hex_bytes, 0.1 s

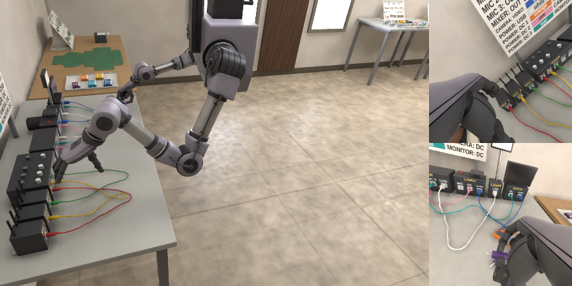R -460 821 1523, 5 93 -35, -99 10 11, 0, tips 15 35 108, 22 56 110, 5 45 62, -12 43 55, -28 40 50. L -384 635 716, 0 100 0, 97 0 23, 96, tips 15 12 123, 26 -106 124, 5 -106 125, -16 -106 122, -40 -102 103. Base. Camera 897, 4 57 82, 100 -6 0

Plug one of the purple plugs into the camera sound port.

80280C7DD7C281F8C2FFF800800800800800800800800800800800800800800800800800800800800800000800800800800800800800800800800800800800800800800800800
